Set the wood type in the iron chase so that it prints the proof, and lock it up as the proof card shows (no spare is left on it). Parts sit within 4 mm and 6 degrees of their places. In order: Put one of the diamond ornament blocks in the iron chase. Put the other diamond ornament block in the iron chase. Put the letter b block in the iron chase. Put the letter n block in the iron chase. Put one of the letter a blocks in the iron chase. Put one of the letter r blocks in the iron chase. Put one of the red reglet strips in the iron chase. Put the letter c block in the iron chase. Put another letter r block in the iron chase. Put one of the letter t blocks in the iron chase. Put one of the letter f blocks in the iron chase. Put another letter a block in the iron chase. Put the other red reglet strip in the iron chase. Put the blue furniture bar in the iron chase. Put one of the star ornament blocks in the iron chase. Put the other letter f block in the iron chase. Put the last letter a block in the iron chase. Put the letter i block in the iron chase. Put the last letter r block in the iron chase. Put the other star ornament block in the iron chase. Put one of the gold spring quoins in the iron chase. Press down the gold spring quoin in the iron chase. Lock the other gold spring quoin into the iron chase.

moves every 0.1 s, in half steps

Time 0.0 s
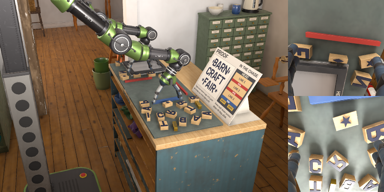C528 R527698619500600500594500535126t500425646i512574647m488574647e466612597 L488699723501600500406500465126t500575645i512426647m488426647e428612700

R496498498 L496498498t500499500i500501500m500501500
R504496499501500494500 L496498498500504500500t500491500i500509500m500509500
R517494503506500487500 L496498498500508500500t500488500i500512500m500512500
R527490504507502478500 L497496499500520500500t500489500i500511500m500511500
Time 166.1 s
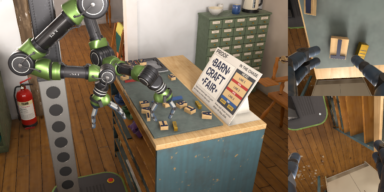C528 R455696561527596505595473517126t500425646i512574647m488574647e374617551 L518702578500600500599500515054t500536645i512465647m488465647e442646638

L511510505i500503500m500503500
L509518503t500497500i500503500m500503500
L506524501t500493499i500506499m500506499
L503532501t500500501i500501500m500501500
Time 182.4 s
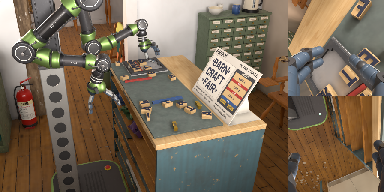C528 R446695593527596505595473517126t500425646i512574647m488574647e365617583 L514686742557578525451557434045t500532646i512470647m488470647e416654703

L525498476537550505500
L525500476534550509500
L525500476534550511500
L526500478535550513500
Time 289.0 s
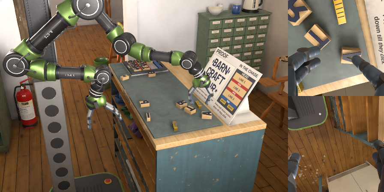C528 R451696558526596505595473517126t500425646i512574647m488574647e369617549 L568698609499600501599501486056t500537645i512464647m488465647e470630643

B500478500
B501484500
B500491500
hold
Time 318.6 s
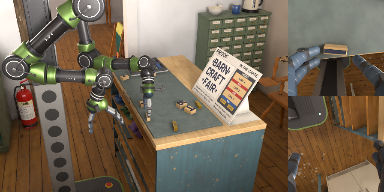C528 R453696551527596505595473517126t500425646i512574647m488574647e372617541 L501704598500600501509501400058t500538646i512464647m488463647e422654652

L499532503
L498530501
L498524501
L500516500
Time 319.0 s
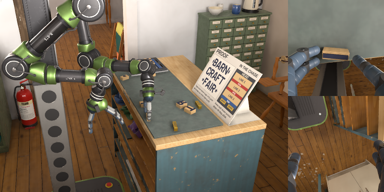C528 R453695551527596505595473517126t500425646i512574647m488574647e372617541 L501709599500600500509500400058t500539645i512464647m488463647e422654652

L500510500
hold
hold
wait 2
Lt500495500i500505500m500505500
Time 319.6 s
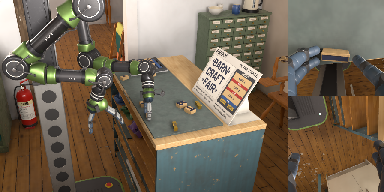C528 R453696551527596505595473517126t500425646i512574647m488574647e372617541 L501710599500600500509500400058t500539645i512464647m488463647e421654652

hold
Lt500495500i500506500m500505500
Lt500495500i500506500m500505500
Lt500495500i500506500m500505500
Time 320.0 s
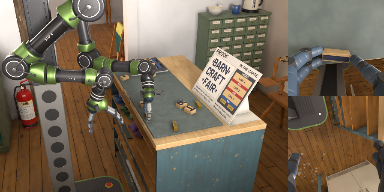C528 R453696551527596505595473517126t500425646i512574647m488574647e372617541 L501710599500600500509500400047t500533646i512469647m488469647e421654652

Lt500501500i500501499m500505500
L498494501t500497499i500503498m500502499
L498486501t500492498i500506498m500504499
L498472501t500487497i500509498m500507498
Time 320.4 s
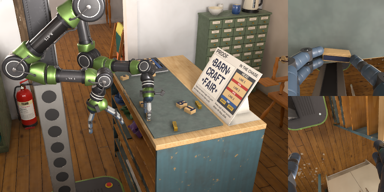C528 R453696551527596505595473517126t500425646i512574647m488574647e372617541 L501709599500600500509500400045t500532645i512470646m488470647e421654652

L498456501
L499450506500498500500
L501452516500496500500
L500460536500488500500
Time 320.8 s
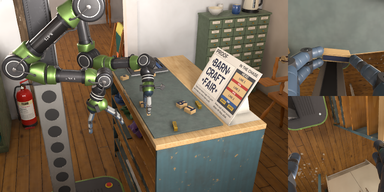C528 R453696551527596505595473517126t500425646i512574647m488574647e372617541 L501701600500600500511500401045t500532645i512470646m488470646e421654652

L502466561500482500500
L502470594499472503500
L505472624499462503500
L507474646501456502500
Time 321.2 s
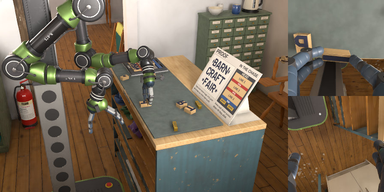C528 R453696551527596505595473517126t500425646i512574647m488574647e372617541 L502696617499600499528500404045t500532645i512470646m488470646e416655655

L506478654501454502500
L506484659501452502500
L506488659501452502500
L507492660504452502500
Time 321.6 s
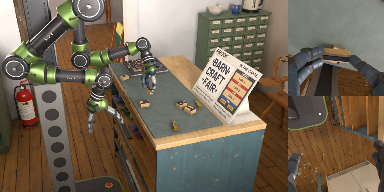C528 R453695551527596505595473517126t500425646i512574647m488574647e372617541 L503693643498600498553499415045t500532645i512470646m488470646e411654656

L507496660504452502500
L508500662504450502500
L507502660504450502500
L507502660504452502500
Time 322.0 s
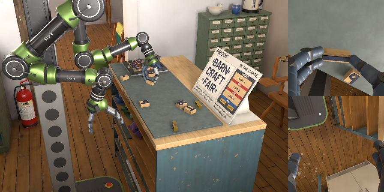C528 R453695551527596505595473517126t500425646i512574647m488574647e372617541 L504693670497600498575501434045t500532645i512470646m488470646e412655655

L507500660502452503500
L510498661502452503500
L510498661504450502500
L510498664504452502500
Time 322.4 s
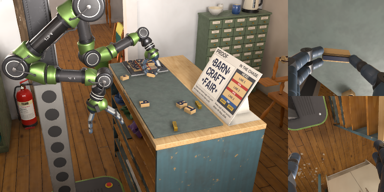C528 R453695551527596505595473517126t500425646i512574647m488574647e372617541 L506693694496600498589502455045t500532645i512470646m488470646e420654660

L507496663505452504500
L507496663505452504500
L507496663505450504500
L506500661504450502500
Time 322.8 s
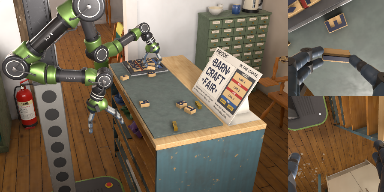C528 R453695551527596505595473517126t500425646i512574647m488574647e372617541 L507692722495600498598505482045t500532645i512470646m488470646e430652670

L506506661504452502500
L507512660504452502500
L506516661505452504500
L507518649505454504500
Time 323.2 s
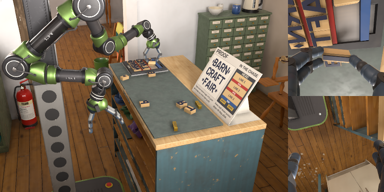C528 R453695551527596505595473517126t500425646i512574647m488574647e372617541 L508695753493600497599507514045t500532645i512470646m488470646e438647684

L505518628504460502500
L503520596506470501500
L504520564504480499500
L503516537504488499500
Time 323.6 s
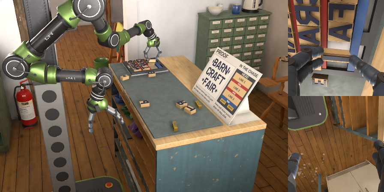C528 R453695551527596505595473517126t500425646i512574647m488574647e372617541 L509699769493600497595508530045t500532645i512470646m488470646e444640695

L501508516503494501500
hold
hold
hold
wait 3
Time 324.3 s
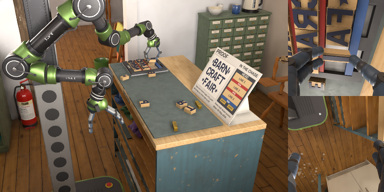C528 R453695551527596505595473517126t500425646i512574647m488574647e372617541 L509700770492600498594508532045t500532645i512470646m488470646e445639697

L499496496
hold
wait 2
L498502497499498498500
L496508498
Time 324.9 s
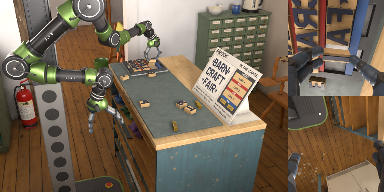C528 R453695551527596505595473517126t500425646i512574647m488574647e372617541 L509699770493600498594508532045t500532645i512470646m488470646e445639697

L496516498497498499500
L498520497
L498522497i500509499m500508498
L498520497
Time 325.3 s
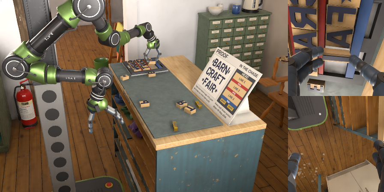C528 R453695551527596505595473517126t500425646i512574647m488574647e372617541 L509703770493600496594508533045t500532645i512470646m488470646e445639697

L498518501
L498514504
L497508502
hold
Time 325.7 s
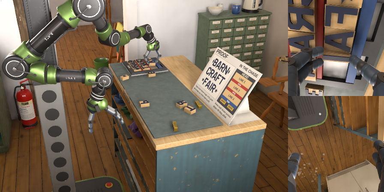C528 R453695551527596505595473517126t500425646i512574647m488574647e372617541 L508706770493600496594508533044t500532645i512470647m488471646e445639698

L497498499502500499500
L499498498
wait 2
Lt500495499i500504499m500504499
Lt500499500i500501500m500501500
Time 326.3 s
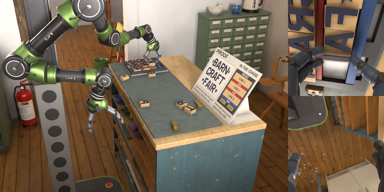C528 R453695551527596505595473517126t500425646i512574647m488574647e372617541 L508706770493600497594508533045t500532645i512470647m488470646e445639697

Lt500502500i500499500m500499500
Lt500503500i500497500m500497500
Lt500503500i500496500m500496500
Li500495500m500496500
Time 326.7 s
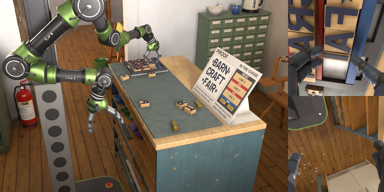C528 R453695551527596505595473517126t500425646i512574647m488574647e372617541 L508706770493600497594508533051t500535645i512467647m488468646e445639697

Li500497500m500497500
hold
L499492498
L499482498
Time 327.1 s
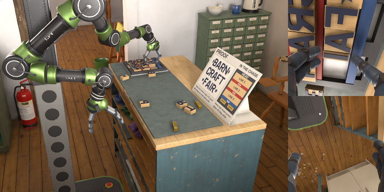C528 R453695551527596505595473517126t500425646i512574647m488574647e372617541 L508706771493600497594508533054t500536645i512465647m488465646e445639697

L499470498
L498456497
L498454494502504499500
L500460488502510496500
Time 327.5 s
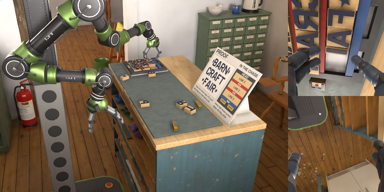C528 R453695551527596505595473517126t500425646i512574647m488574647e372617541 L508699770494600497594507532054t500536645i512465647m488465646e444639697

L503470479506522494500
L504474466506538491500
L509476451509558489500
L512476435511576491500
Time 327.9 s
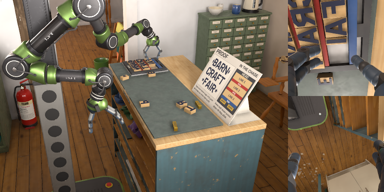C528 R453695551527596505595473517126t500425646i512574647m488574647e372617541 L510695765499600503600501508054t500536645i512465647m488465646e442642693

L517474424513590491500
L517476417513596491500
L518478414516598492500
L516478415521598491500
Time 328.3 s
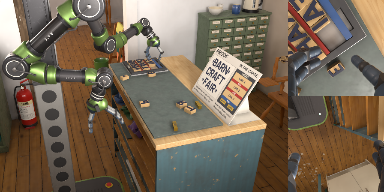C528 R453695551527596505595473517126t500425646i512574647m488574647e372617541 L513691751507599511589499454054t500536645i512465647m488465646e439645687

L516478415525600491500
L514478416528598491500
L515482414531598492500
L514486416535596491500
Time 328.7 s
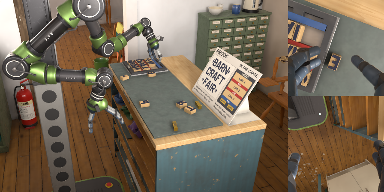C528 R453695551527596505595473517126t500425646i512574647m488574647e372617541 L516688737522596520549507413054t500536645i512465647m488465646e437648681

L514490416539596491500
L514490416542594491500
L515490418547592491500
L515490418549590491500
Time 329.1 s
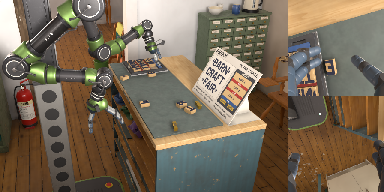C528 R453695551527596505595473517126t500425646i512574647m488574647e372617541 L519686724540587527498531405054t500536645i512465647m488465646e433651672

L514492419551588493500
L513494417549586499500
L515496418548584504500
L518498419547584510500
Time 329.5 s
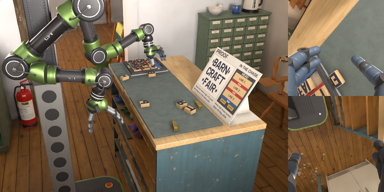C528 R453695551527596505595473517126t500425646i512574647m488574647e372617541 L522685710555579527455556430054t500536645i512465647m488465646e428653665

L519498420546584515500
L521500419545582518500
L520500417545582518500
L517502417547582517500
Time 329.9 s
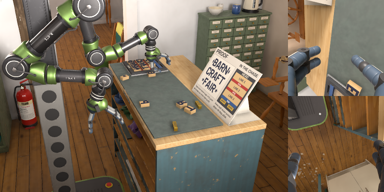C528 R453695551527596505595473517126t500425646i512574647m488574647e372617541 L526685696559578521425563477054t500536645i512465647m488465646e428653661

L517502420546582515500
L517502420546582515500
L518502421544582519500
L519504420543584525500
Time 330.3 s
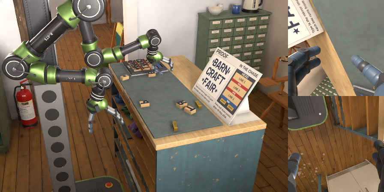C528 R453695551527596505595473517126t500425646i512574647m488574647e372617541 L529686682559580513422553532054t500536645i512465647m488465646e427654658

L520506422540584531500
L522508421538586535500
L521510419536588536500
L520512417533590536500
